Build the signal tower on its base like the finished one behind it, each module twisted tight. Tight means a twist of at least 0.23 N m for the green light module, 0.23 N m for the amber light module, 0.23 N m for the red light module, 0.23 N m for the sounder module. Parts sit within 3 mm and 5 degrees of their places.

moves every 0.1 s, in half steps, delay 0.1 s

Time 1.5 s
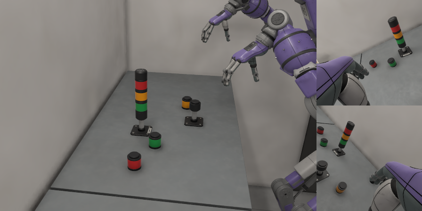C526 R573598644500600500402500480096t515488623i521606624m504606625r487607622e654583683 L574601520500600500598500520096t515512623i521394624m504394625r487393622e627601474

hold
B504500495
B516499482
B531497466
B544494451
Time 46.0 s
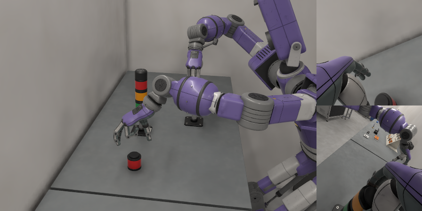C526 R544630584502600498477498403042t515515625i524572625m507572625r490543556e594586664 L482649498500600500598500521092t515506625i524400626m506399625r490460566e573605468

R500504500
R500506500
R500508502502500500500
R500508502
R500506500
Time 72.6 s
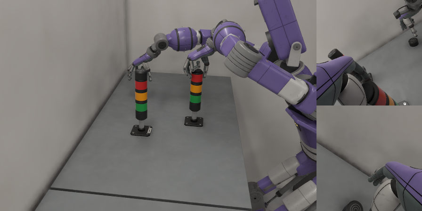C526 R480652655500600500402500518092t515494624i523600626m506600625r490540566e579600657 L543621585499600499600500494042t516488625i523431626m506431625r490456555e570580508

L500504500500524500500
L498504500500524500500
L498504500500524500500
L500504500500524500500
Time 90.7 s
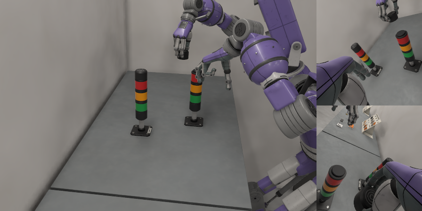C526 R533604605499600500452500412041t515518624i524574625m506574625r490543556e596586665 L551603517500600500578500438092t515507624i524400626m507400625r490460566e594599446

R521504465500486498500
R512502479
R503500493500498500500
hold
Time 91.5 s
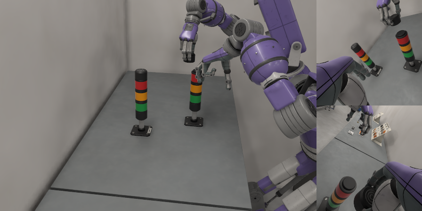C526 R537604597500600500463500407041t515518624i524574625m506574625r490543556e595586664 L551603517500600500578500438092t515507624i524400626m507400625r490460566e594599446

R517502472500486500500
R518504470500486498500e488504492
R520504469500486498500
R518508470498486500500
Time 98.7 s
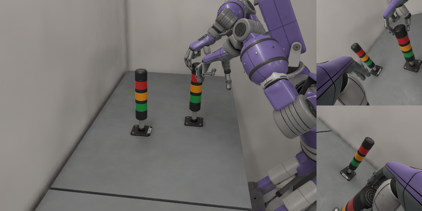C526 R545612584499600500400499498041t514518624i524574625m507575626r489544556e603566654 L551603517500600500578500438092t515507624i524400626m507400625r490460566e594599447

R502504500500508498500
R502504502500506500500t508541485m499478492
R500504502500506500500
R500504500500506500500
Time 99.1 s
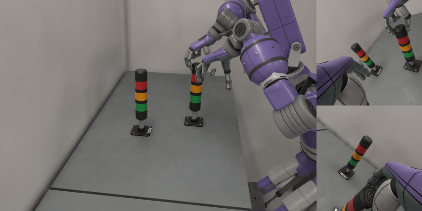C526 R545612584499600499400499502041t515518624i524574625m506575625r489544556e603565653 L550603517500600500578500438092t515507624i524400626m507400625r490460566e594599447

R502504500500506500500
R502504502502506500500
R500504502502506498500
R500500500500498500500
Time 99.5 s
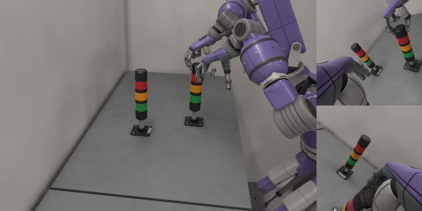C526 R545612584500600500400500505041t515518624i524574625m506575625r489544556e603564652 L550603517500600500578500438092t515507624i524400626m507400625r490460566e594599447

hold
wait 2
R500500500500502500500
hold
R500500500500506500500
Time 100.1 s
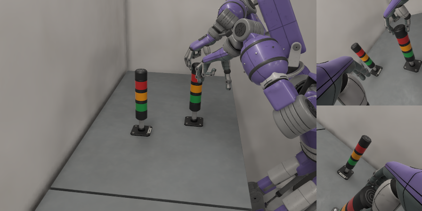C526 R545612584499600499400499503041t515518624i524574625m506575625r489544556e603564652 L550603517500600500578500438092t515507624i524400626m507400625r490460566e594599447

R500500500500508500500
R500500500500508500500
R500500500500508500500
R500500500500508500500
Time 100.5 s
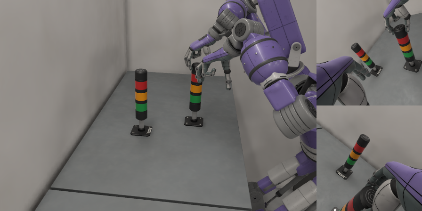C526 R545612584499600500400499507041t515518624i524574625m506575625r489544556e603563651 L551603517500600500578500438092t515507624i524400626m507400625r490460566e594599447

R502498500500508500500
R500498500500508500500
R500500500500508500500
R500500502500508500500
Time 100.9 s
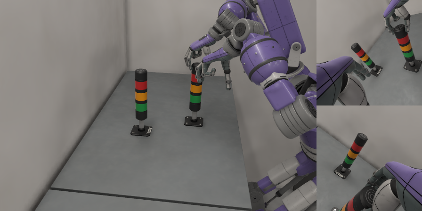C526 R544612584500600500401500512041t514518624i524574625m506575625r489544556e603562650 L550603517500600500578500438092t515507624i524400626m507400625r490460566e594599447

R500500502500508500500
R502500500500508500500
R502500500500506500500t509541484
R500500500500506500500
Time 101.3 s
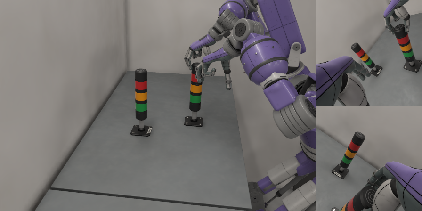C526 R545612584499600500401499517041t514518624i524574625m506575625r489544556e603561649 L550603517500600500578500438092t515507624i524400626m507400625r490460566e594599447

R500500500500506500500
R500500500500506500500
R500500500500506500500
R502500500500506500500
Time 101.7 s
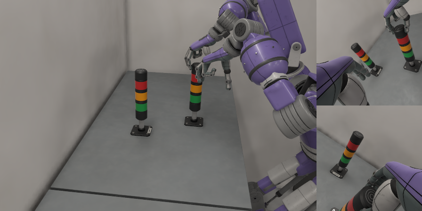C526 R545612584499600500402499520041t516518624i524574625m506575625r489544556e603560648 L551603517500600500578500438092t515507624i524400626m507400625r490460566e594599447

R502500500500508500500
R500500500500508500500
R500500500500506500500
hold
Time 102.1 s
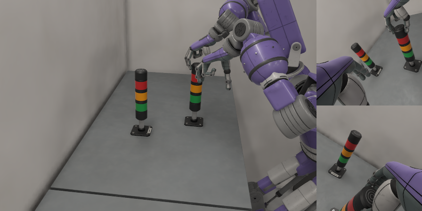C526 R545612584499600500403499523041t514518624i524574625m506575625r489544556e603560647 L550603517500600500578500438092t515507624i524400626m507400625r490460566e594599447

R500500500500504500500
hold
R502500500500504500500
R502500500500506500500
hold
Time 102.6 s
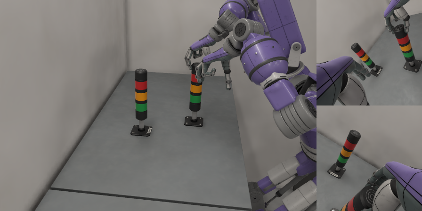C526 R545612584499600500403499525041t514519624i524574625m506575625r489544556e603559646 L550603517500600500578500438092t515507624i524400626m507400625r490460566e594599447

hold
R500500502500504500500e495506503
Rt511541485
hold
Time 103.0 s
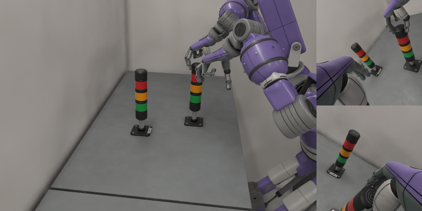C526 R545612584499600500403499526041t513518624i525574625m506575625r489544556e602560647 L550603517500600500578500438092t515507624i524400626m507400625r490460566e594599447

R500500500500502500500
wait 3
Rt512541484
R500500500500500500500t511536488i497481495m499481494
Rt505516497i498492499m499492498
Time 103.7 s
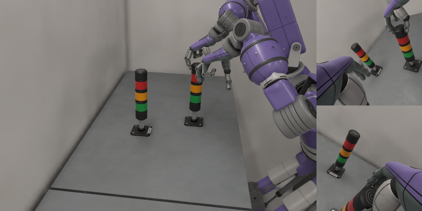C526 R544612584499600500403499525041t514518624i525574625m506575626r489544556e602560647 L551603517500600500578500438092t515507624i524400626m507400625r490460566e594599447

Rt499500500i500501500m500501500
R500500500500504500500t500499500i500501500
Rt500499500i500502500m501501500
Rt501499500i500502500m500502500
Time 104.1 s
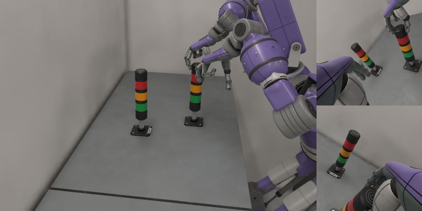C526 R544612584499600499403499526046t513516624i525576626m506577626r489544556e602560647 L551603517500600500578500438092t515507624i524400626m507400625r490460566e594599447

Rt501496500i500504500m500504500
Rt502490500i499509500m500509500r500498504
Rt501488500i499513500m500513500r501497506
Rt501486500i499516500m500515500r501497507
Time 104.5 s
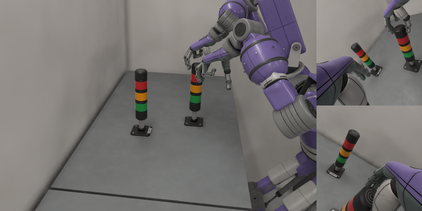C526 R544612584499600500403499526064t515507624i524586626m507587626r489542559e602560647 L551603517500600500578500438092t515507624i524400626m507400625r490460566e594599447

Rt500486500i499513500m500516499r500499505
Ri500509499m500509499r500500504
hold
Ri500502500
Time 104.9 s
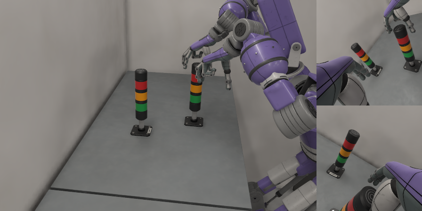C526 R544612584499600499404499526092t514493624i524600625m507601625r490541565e602560647 L551603517500600500578500438092t515507624i524400626m507400625r490460566e594599447

hold
hold
hold
R500490500
R502480500
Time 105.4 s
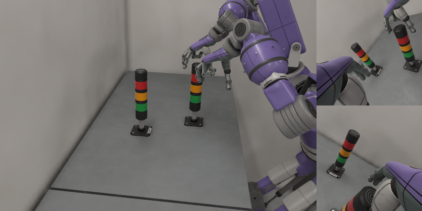C526 R544612584499600500403499526093t514493624i524600626m507601625r490541566e603560646 L551603517500600500578500438092t515507624i524400626m507400625r490460566e594599447

R502472502
R498468502
R498462502
R501460504
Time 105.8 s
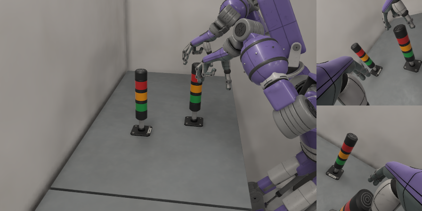C526 R544605585499600499403499526093t514493624i524600626m507601625r490541566e604559646 L551603517500600500578500438092t515507624i524400626m507400625r490460566e594599447

R499464513500496500500
R497470523500492500500
R494476538500490500500
R492482551500490500500
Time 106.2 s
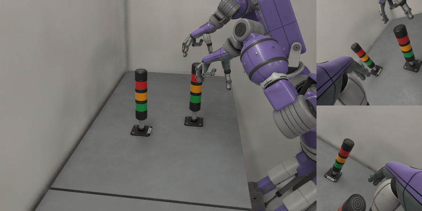C526 R544598588499600499403499522093t515493624i524600626m507601625r490541566e607560650 L551603517500600500578500438092t515507624i524400626m507400625r490460566e594599447

R493486563500488500500
R494490569500486500500e513544552
R491494573500484500500
R489496576502484500500
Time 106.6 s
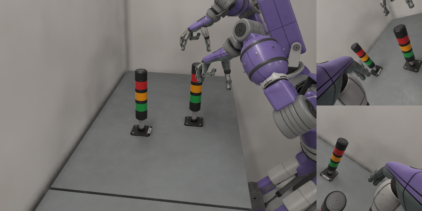C526 R543595602499600499401499513093t515493624i524600626m507601625r490541566e610569660 L551603517500600500578500438092t515507624i524400626m507400625r490460566e594599447

R492498579502484500500
R499502580500486500500
R499504580500486500500
R497504574502486500500
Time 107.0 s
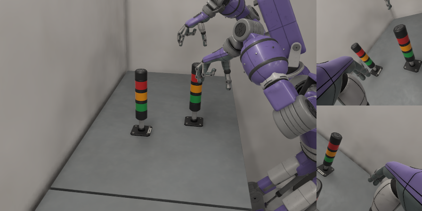C526 R541595619499600499400499501093t515493624i524600626m507601625r490541566e614580670 L551603517500600500578500438092t515507624i524400626m507400625r490460566e594599447

R498506566502486500500
R498506560502488500500
R501506551500490498500
R502504540500492498500
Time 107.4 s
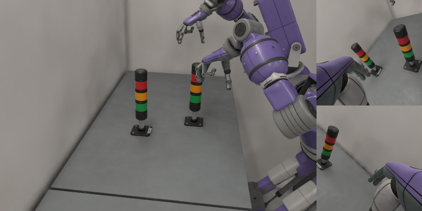C526 R541596632499600500400499492093t515493624i524600626m507601625r490541566e617586674 L551603517500600500578500438092t515507624i524400626m507400625r490460566e594599447

R501502522
hold
hold
hold
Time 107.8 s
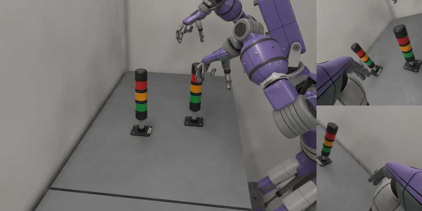C526 R541596637500600499401500488093t515493624i524600626m507601625r490541566e618589675 L551603517500600500578500438092t515507624i524400626m507400625r490460566e594599447

hold
hold
hold
hold
